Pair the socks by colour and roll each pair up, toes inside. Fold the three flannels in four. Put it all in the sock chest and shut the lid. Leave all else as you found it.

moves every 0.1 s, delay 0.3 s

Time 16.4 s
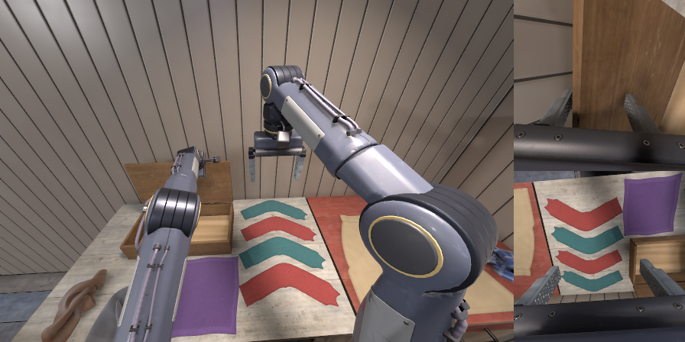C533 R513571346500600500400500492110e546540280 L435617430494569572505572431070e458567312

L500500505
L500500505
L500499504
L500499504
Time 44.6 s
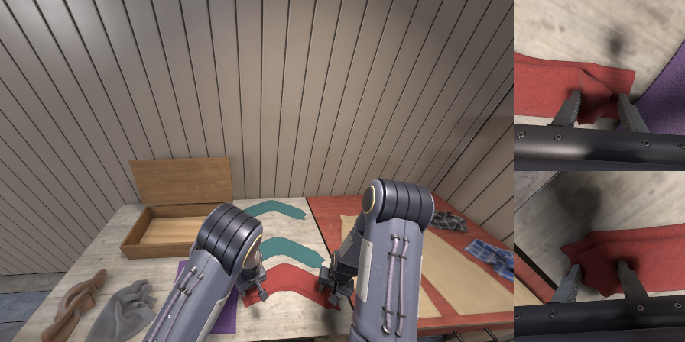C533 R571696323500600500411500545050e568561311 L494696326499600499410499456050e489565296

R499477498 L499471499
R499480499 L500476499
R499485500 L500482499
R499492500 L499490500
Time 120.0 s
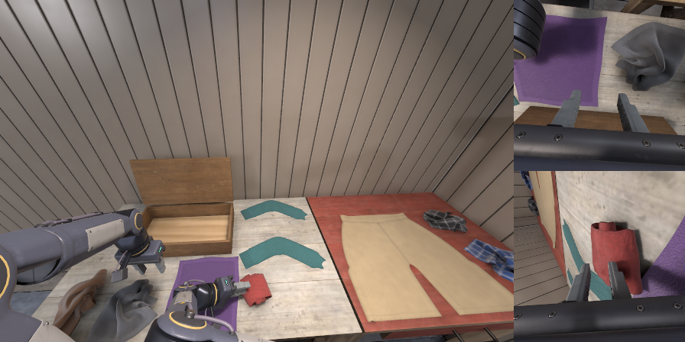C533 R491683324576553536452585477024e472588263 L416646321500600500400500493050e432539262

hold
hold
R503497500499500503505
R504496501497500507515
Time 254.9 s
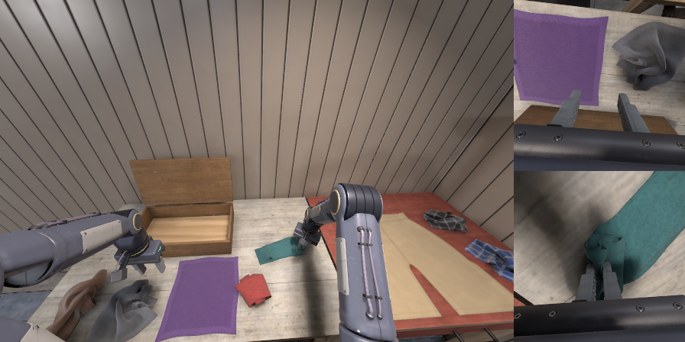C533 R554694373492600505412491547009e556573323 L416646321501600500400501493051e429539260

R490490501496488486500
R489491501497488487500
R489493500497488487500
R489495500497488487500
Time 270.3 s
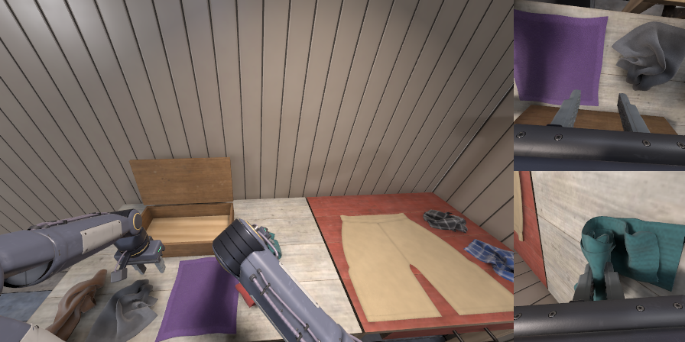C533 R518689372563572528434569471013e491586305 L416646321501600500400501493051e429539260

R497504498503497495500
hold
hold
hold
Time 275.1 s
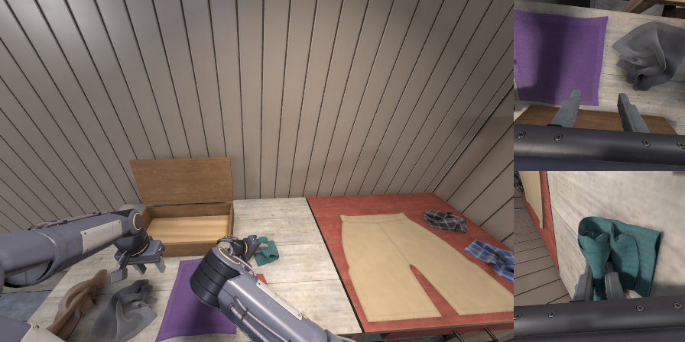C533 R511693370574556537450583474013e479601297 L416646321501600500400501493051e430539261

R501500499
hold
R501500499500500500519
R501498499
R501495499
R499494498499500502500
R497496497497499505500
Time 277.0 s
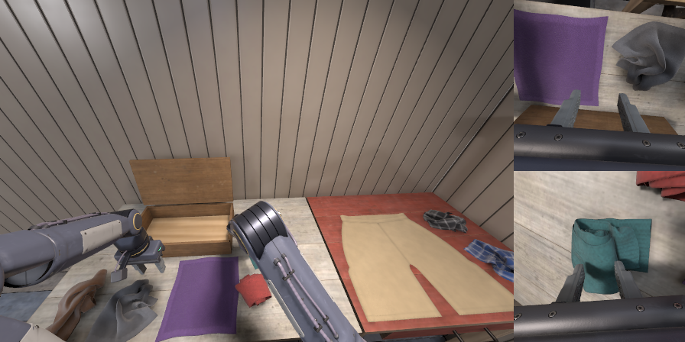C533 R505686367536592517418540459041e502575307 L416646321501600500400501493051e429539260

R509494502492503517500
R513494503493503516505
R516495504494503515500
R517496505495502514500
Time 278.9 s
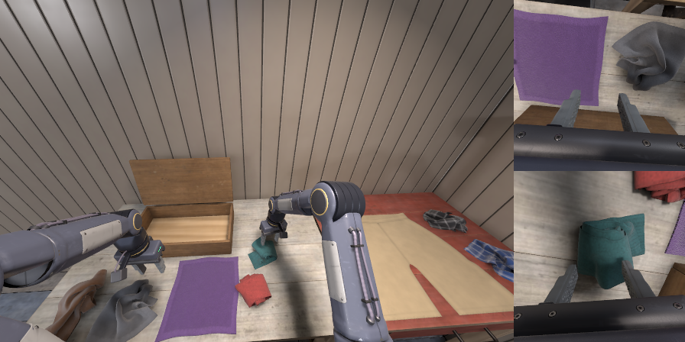C533 R515681370486599494408485464061e546569322 L416646321501600500400501493051e429539260

R501517501
R501516501
R500513500
R500511499
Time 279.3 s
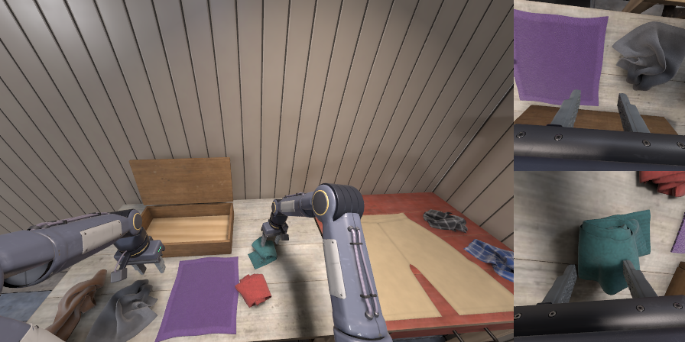C533 R515688372481598493408480467070e548574325 L416646321501600500400501493051e429539260

R499508498
R499505499
R499503499
hold
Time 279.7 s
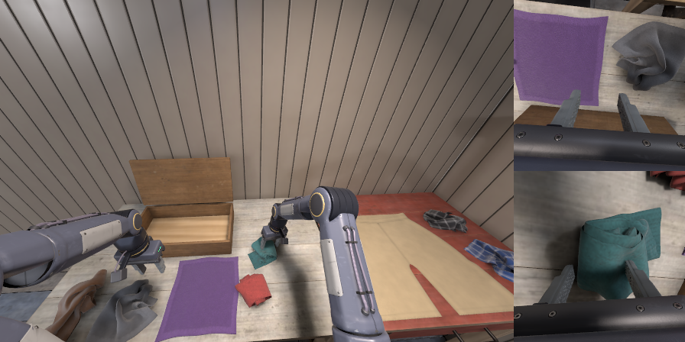C533 R515694372481598493408479467070e548578328 L416646321501600500400501493051e429539260

hold
hold
hold
R500500499
hold
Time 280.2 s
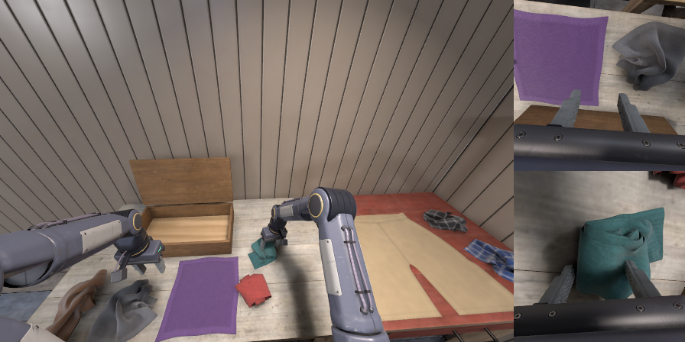C533 R515695372481598493408479467070e548580328 L416646321501600500400501493051e429539260

R500501499
hold
R500500499
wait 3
R500500499501501500482
R496499498
R492498496500500500463
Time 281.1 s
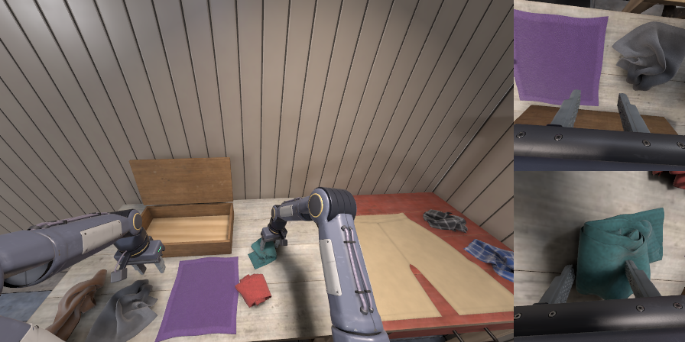C533 R515696372481598493408479467070e548580328 L416646321501600500400501493051e429539260

R490498496
R490498495500500500460
R490497495500500500460
R490497496500500500490
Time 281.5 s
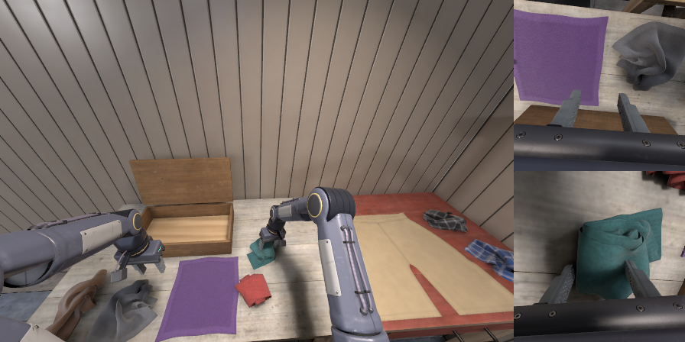C533 R513695371480598493408479468070e547579328 L416646321501600500400501493051e429539260

R493499497500500500490
R497500498500500500490
R499500499500500500490
R500499499501500500490
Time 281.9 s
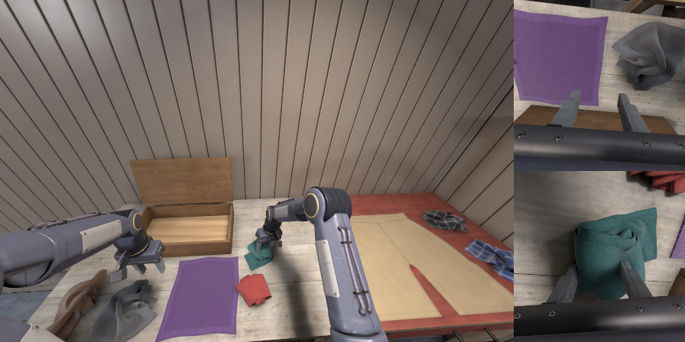C533 R508694369480598493408479468049e544578327 L416646321501600500400501493051e429539260

R500499499501500500490
R501500499500500500490
R501500499500500500490
R501500499500500500490
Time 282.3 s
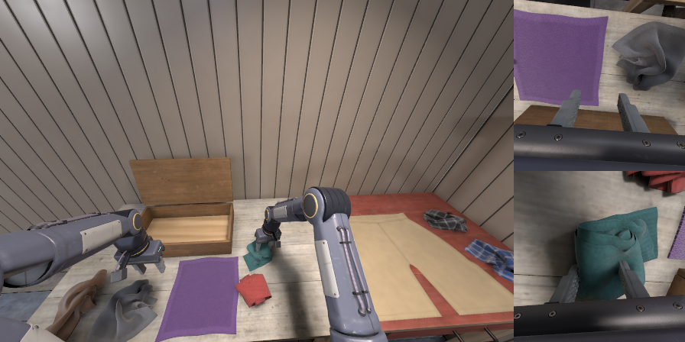C533 R508694369480598494408479468045e544578327 L416646321501600500400501493051e429539260

R500499499500500500490
R500500499500500500490
R500500499500500500490
R501500499500500500490
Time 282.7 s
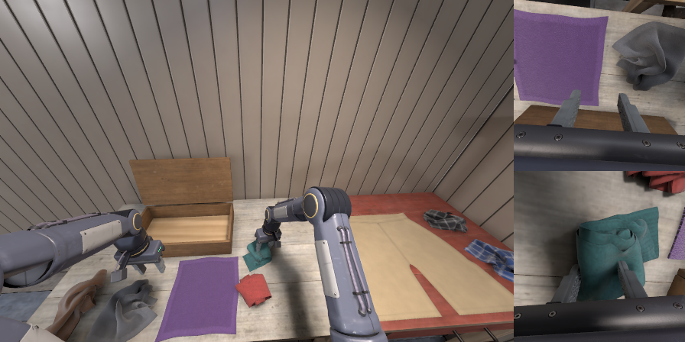C533 R508694369480598493408479468042e544578327 L416646321501600500400501493051e429539260

R501500499500500500490
R501500499500500500491
R501500499500500500491
R501500499500500500494
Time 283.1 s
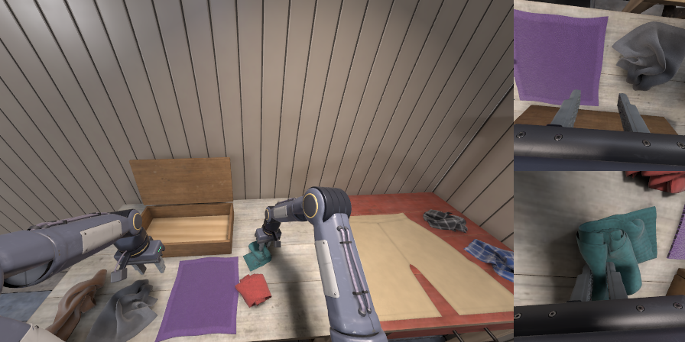C533 R508694369480598493408479468017e544578327 L416646321501600500400501493051e429539260

R501501499500500499494
R500501499500500499495
R500501499500500500495
R501501499500500500495
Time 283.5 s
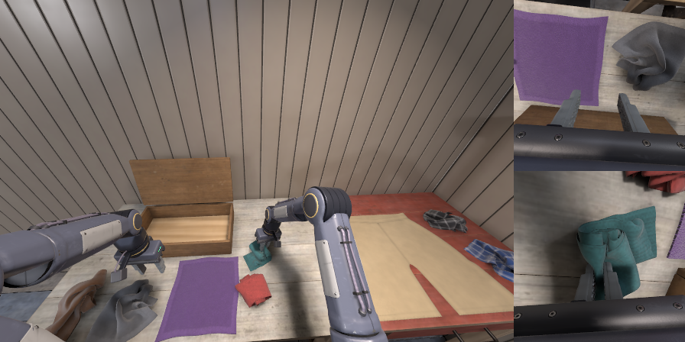C533 R508694369480598493408479468010e544578327 L416646321501600500400501493051e429539260

R502500499
R506500501
R512501503
R520500505501500499500
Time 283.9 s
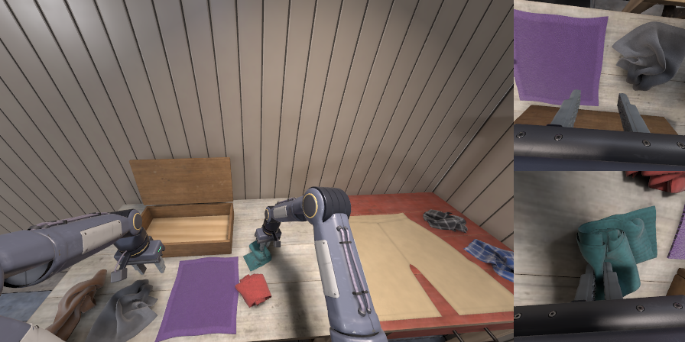C533 R508694369481598493408479468010e543578327 L416646321501600500400501493051e429539260

R524499507501500498500
R525498508501500497500
R523497508501500497500
R523496508502500496500
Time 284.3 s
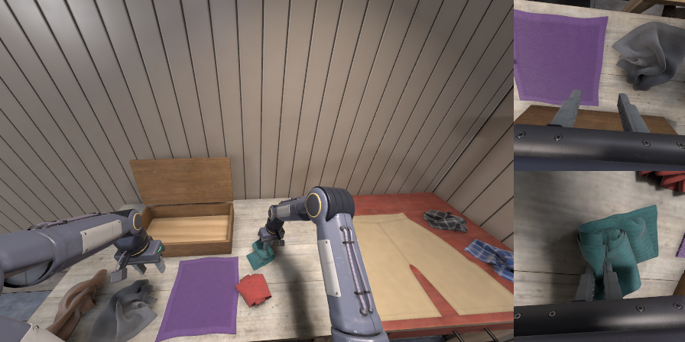C533 R513694371481598494408480468010e546578327 L416646321501600500400501493051e429539260

R523495507503499494500
R518493505503498492500
R512491503503498490500
R505491500505497487500
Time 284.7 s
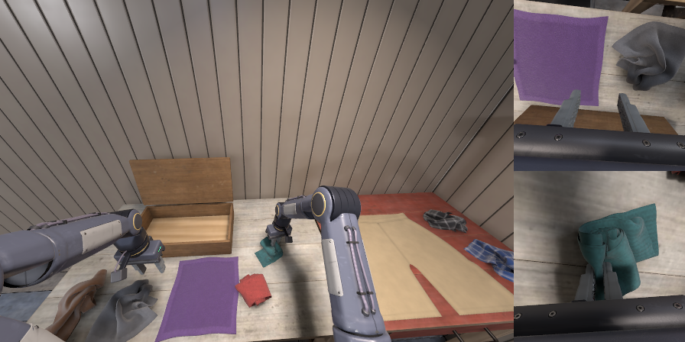C533 R523693375486599495407485467010e549577327 L416646321501600500400501493051e429539260

R501490499507496485500
R497489497507495484500
R495489496507495484500
R494491496507495485500
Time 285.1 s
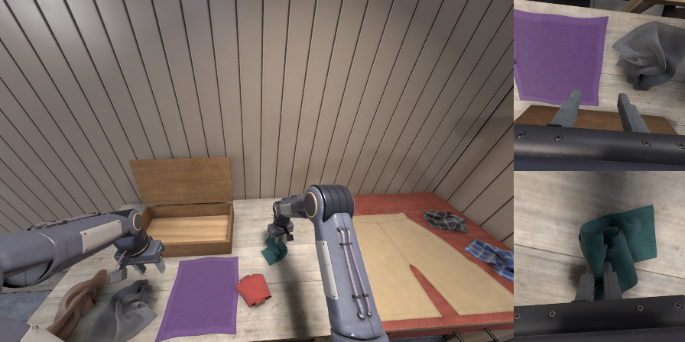C533 R527690376502600501407502463009e543574324 L416646321501600500400501493051e429539260

R493493496507495485500
R493496495507495485500
R493498494508495485500
R492500493508494485500
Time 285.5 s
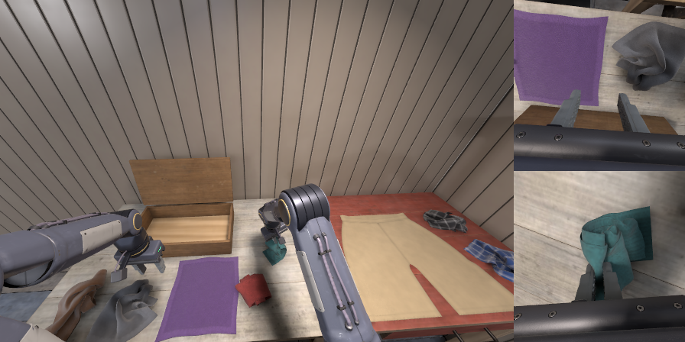C533 R525686375524596512413527458009e526570318 L416646321501600500400501493051e429539260

R491502493508494486500
R491503493509494486500
R492503493509495486500
R491503494508495488500
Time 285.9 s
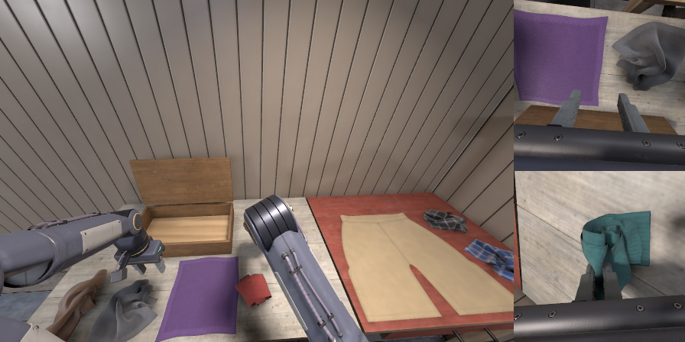C533 R521685372542587525425549455009e507572310 L416646321501600500400501493051e429539260

R492505494507496490500
R492507494507496491500
R493508494507496491500
R493508495506496492500
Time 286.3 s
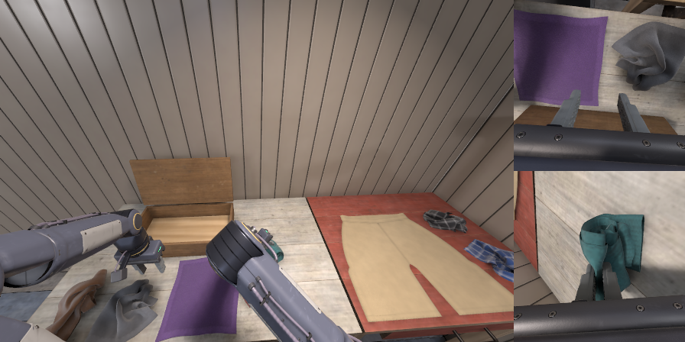C533 R517687370555574539439567458009e490581300 L416646321501600500400501493051e430539261

R495507496505497494500
R497506497503498495500
R498504498502498497500
R500502498501499499500
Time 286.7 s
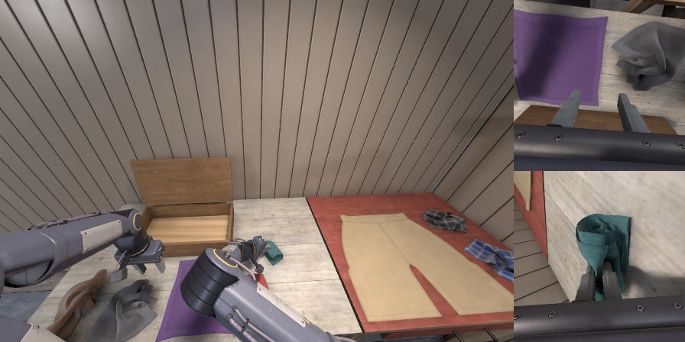C533 R514690368561563548451578461009e479592291 L416646321501600500400501493051e430539261

hold
R501500499
R501500500500500500500
hold
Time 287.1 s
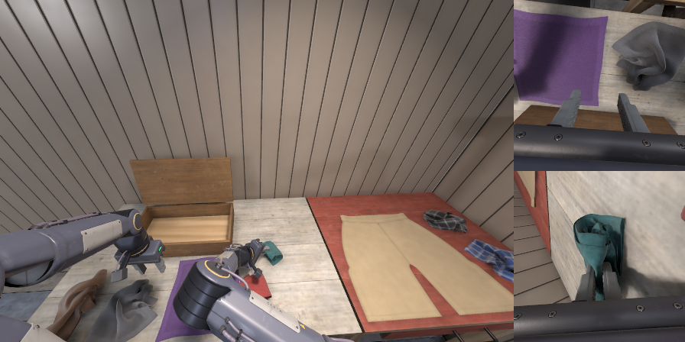C533 R513692367563559551455581463009e475597287 L416646321501600500400501493051e430539261

R501500499
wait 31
R499499499501500500500
R498498498501500499500
R497498497501500499500
R497498496501500499500
R496498495502500498500
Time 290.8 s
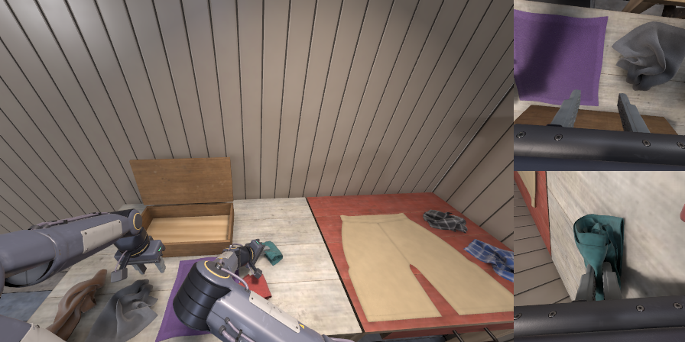C533 R513692367563558551455581463009e475597287 L416646321501600500400501493051e430539261

R496499495
R496500496501500499500
R497501497
R498501497501500499500
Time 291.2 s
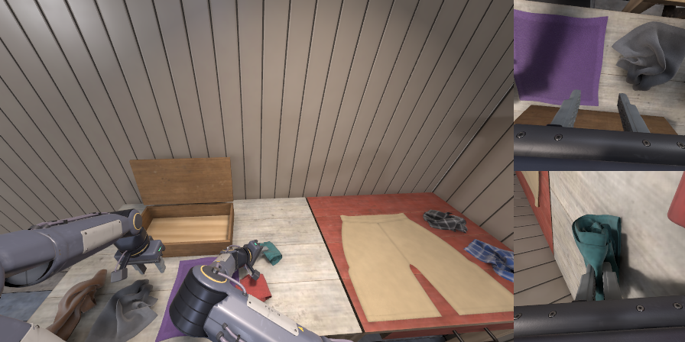C533 R511691366564556552457583464009e474598285 L416646321501600500400501493051e430539261

R499501497
hold
hold
hold
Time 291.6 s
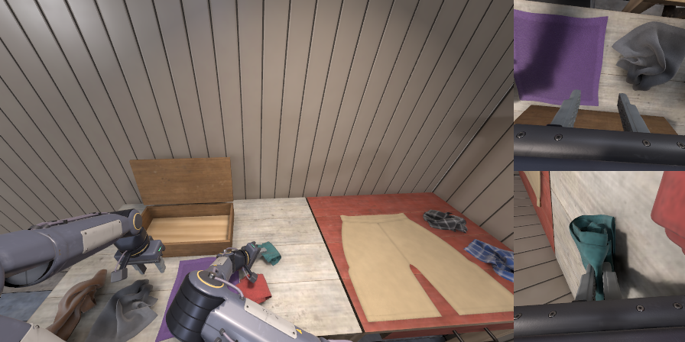C533 R509692365565555553458584465009e473600283 L416646321501600500400501493051e430539261

hold
hold
hold
R501499500
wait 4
R501496499500500500519
R501494498
R500495497498500502500
R497497496497500504500
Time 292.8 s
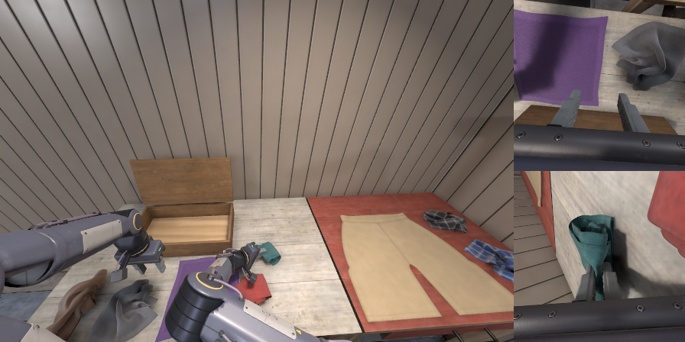C533 R509692365565554553458584466009e472600283 L416646321501600500400501493051e430539261

R495497494494500508500
R493497492492500511500
R493496493490500512500
R494495493490501512504
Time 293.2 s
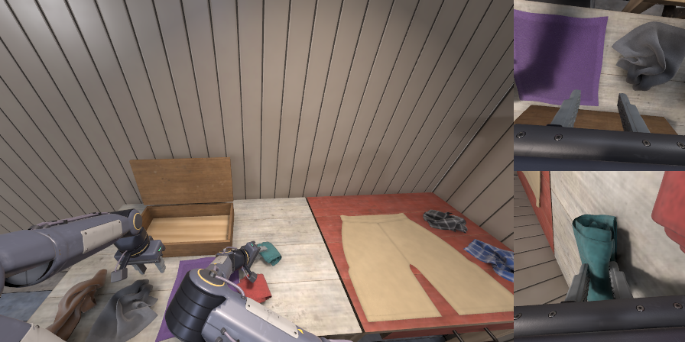C533 R509690364564557552456582464028e474596283 L416646321501600500400501493051e430539261

R497493495490502513500
R498492497490502514503
R500491498489503514500
R500490498490503513503
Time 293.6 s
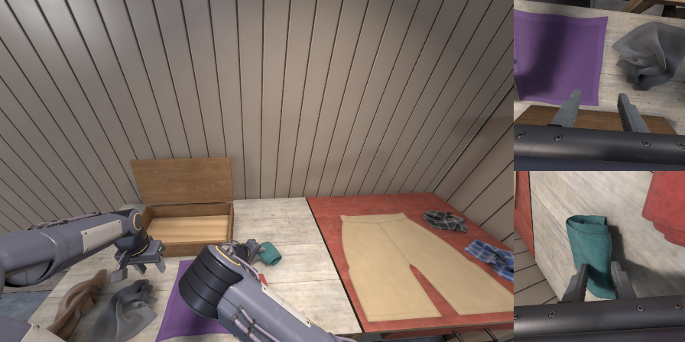C533 R505689361553573543443568454032e482583289 L416646321501600500400501493051e430539261

R500490499490503513500
R500490499490503513504
R502490500491504514500
R503490501492505513504
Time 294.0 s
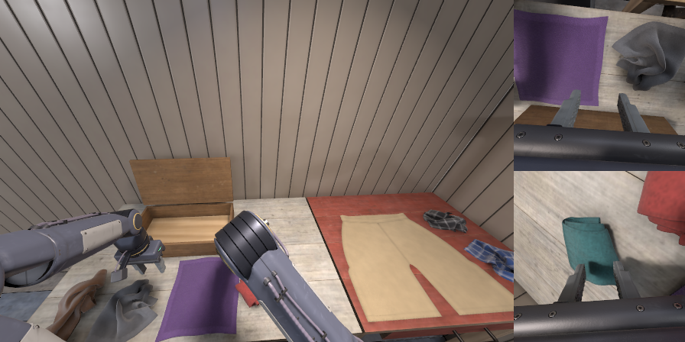C533 R505685360538588529430548448037e497571299 L416646321501600500400501493051e429539261

R506490503492506513500
R508489505492507513503
R510490506493506512500
R509491506494505511500
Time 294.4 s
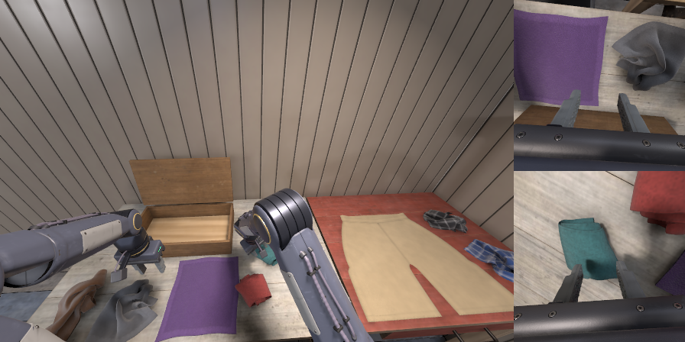C533 R505681360522596515420526447045e514564307 L416646321501600500400501493051e429539260

R507494505495503508500
R505496503497502506500
R503497501
R502498499499501501500
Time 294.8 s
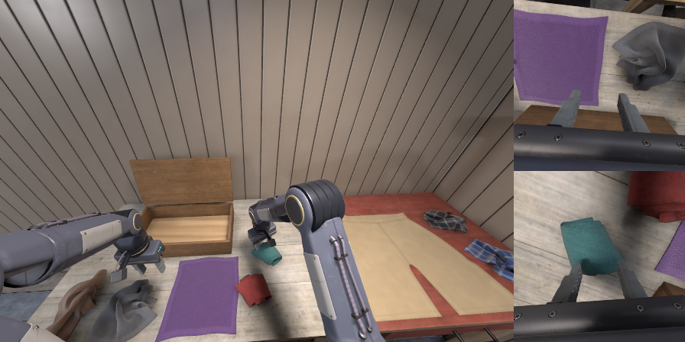C533 R508677363505600503412506452048e531562313 L416646321501600500400501493051e429539260

hold
hold
R500500499
hold
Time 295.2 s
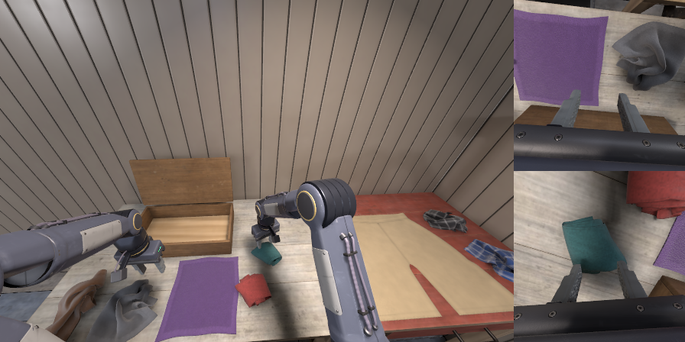C533 R509676364500600500411500454048e535562314 L416646321501600500400501493051e429539260

R500500499
R500500499
R500500499
R500500499
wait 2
R499498497500503500500 L501502499500497501500
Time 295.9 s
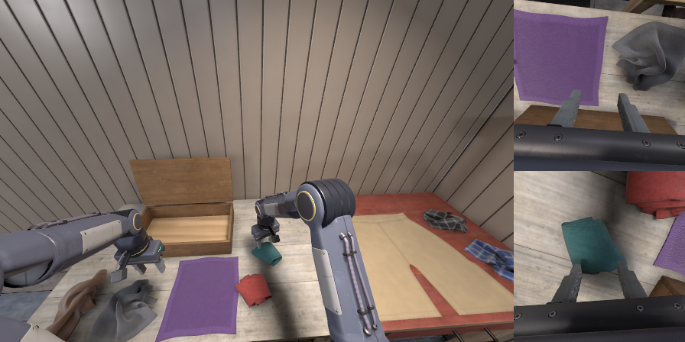C533 R509676364500600500411500454048e535562314 L416646321501600500400501493051e429539260

R497497495500507500500 L501505499500494501500
R494495492500512500500 L501509499500491500500
R493494490500516500500 L501511499500488500500
R491494489500518500500 L501513500500486500500
R492495489500517500500 L502513500500486500500e511502517
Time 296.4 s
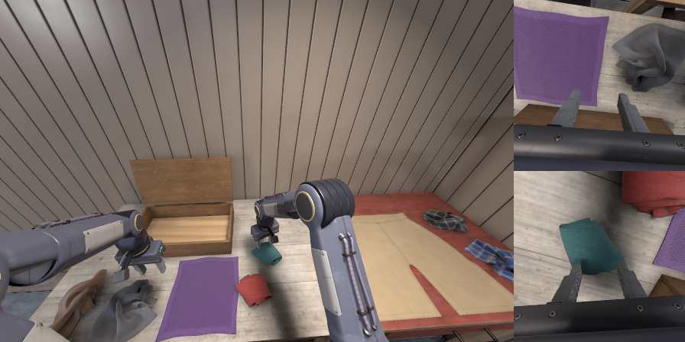C533 R508676363500600500409500459048e534562314 L416647321500600500401500488051e430539261

R491496489500518500500 L502513500500486500500
R491496489500518500500 L502512500500487500497
R491497488500518500500 L501513500500486500500
R491498488500517500500 L501513500500486500500
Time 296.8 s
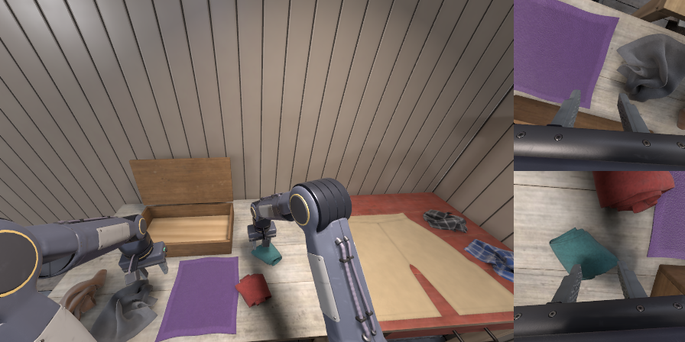C533 R505674359500600500402500482048e530559310 L416653321500600500405500470051e433540267

R491498489500517500500 L501513499500486500500
R490498488500517500497 L502512499500487500500
R490499488500518500500 L502512500501487501500
R490499488501518500500 L502512500501486501500
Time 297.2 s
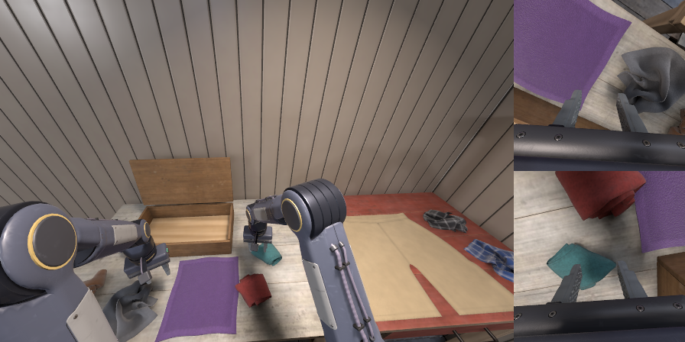C533 R501673355500600500400500508048e525558306 L416659322500600500413500451048e436541274

R490499488501518500500 L501513500500486500500
R491499488500517500500 L501512499500486500497
R490500487500517500500 L501512500500486500500
R489500487500517500500 L502512500500486500500
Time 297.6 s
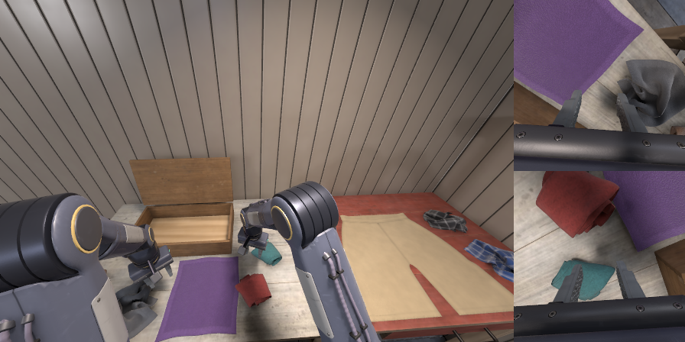C533 R496672350500600500406500534045e520556301 L417664322499600500424499435048e439543280

R487502486500518500500 L502512500500486500500
R487503485500518500500 L502511499500486500500
R486505483500517501500 L502511499501486500500
R486506483500517501500 L502511500501486500500
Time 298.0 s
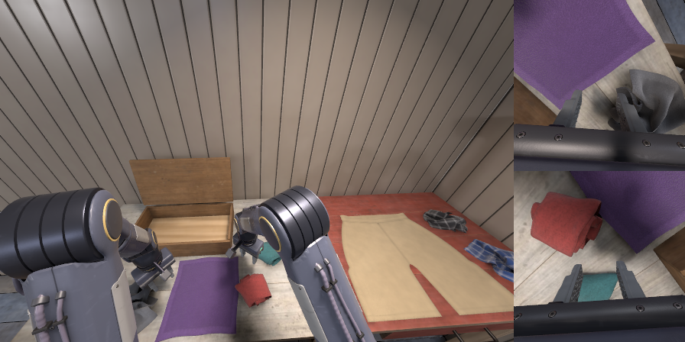C533 R492672345500600500417500556045e514556297 L417670322500600499439499420045e441546286

R485508483500518500500 L502511500500485500500
R485509483500518500497 L502510500500486500500
R485510483500517500500 L502511500500486500500
R486511484500517500500 L502511500500486500497
